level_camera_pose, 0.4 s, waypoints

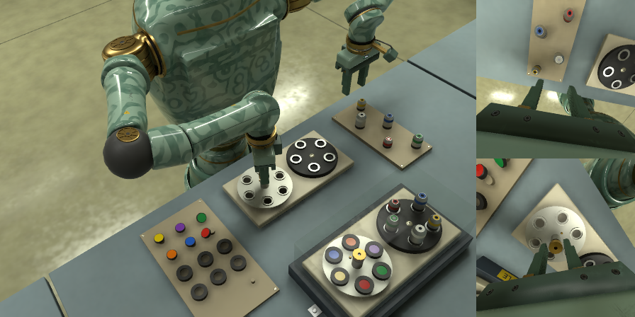R -7 832 697, 0 100 1, -10 -1 100, 31. L 248 779 944, 0 100 0, -81 0 -59, 47. Camera 1764, -6 74 67, 100 8 0
R498708424500600501490499600031 L562695486500600500419500441047

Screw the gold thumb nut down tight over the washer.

R498708424500600501490500600025
